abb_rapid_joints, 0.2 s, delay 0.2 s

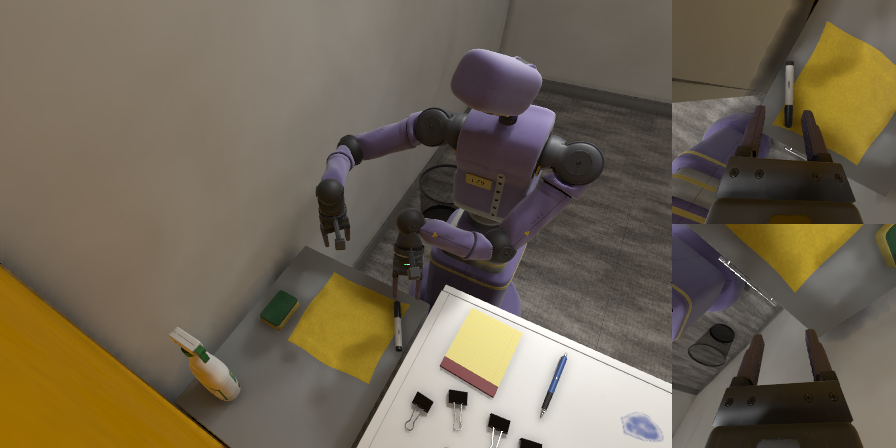R joints 45 63 -25 105 70 -105 -25, 363 -303 141, 0 0 -100, 77 -64 0, 48. L joints 54 -16 -54 83 -5 -114 75, 415 -71 129, 47 21 -86, 41 -91 0, 42. Torso joints 180. Camera 894 130 970, -52 -42 -75, -54 84 -9
T_ROB_R: MoveAbsJ [44.9,63.3,-25.4,104.9,70.4,-105.2,-24.6], vmax, fine, tool0;
T_ROB_R: g_MoveTo 47.9;
T_ROB_L: MoveAbsJ [54.0,-15.5,-54.4,83.5,-5.1,-113.5,75.1], vmax, fine, tool0;
T_ROB_L: g_MoveTo 41.7;
Set_torso [179.5];

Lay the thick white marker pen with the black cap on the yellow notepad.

T_ROB_R: MoveAbsJ [44.9,63.2,-25.5,104.9,70.4,-105.2,-24.6], vmax, fine, tool0;
T_ROB_L: MoveAbsJ [54.6,-16.8,-52.9,69.3,-5.9,-101.9,77.7], vmax, fine, tool0;
T_ROB_L: g_MoveTo 38.7;
